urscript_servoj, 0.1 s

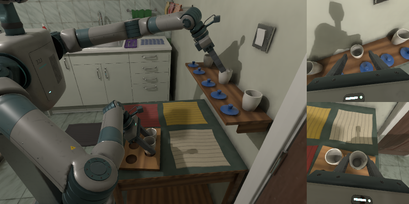R joints 68 40 -98 131 -153 90 -81, 553 -161 829, 58 -3 -81, -5 -100 0, 60. L joints 97 10 -81 58 68 -71 37, 900 28 1140, 60 -13 -79, -21 -98 0, 87. Torso joints 705. Base. Camera 525 -715 1437, 6 84 -54, 100 -8 -2
servoj([1.1842, 0.6937, -1.7108, 2.2936, -2.6753, 1.5736, -1.4193]) # right
rq_move(136) # right
servoj([1.6929, 0.1797, -1.4212, 1.0047, 1.1875, -1.2363, 0.6493]) # left
rq_move(82) # left
set_torso([0.705])
set_base([0.000, 0.000, 0.0000])

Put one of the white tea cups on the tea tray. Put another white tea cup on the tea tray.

servoj([1.1784, 0.6870, -1.7137, 2.2826, -2.6819, 1.5689, -1.4187]) # right
rq_move(144) # right
servoj([1.6792, 0.1590, -1.4216, 0.9547, 1.1848, -1.2153, 0.6224]) # left
rq_move(90) # left
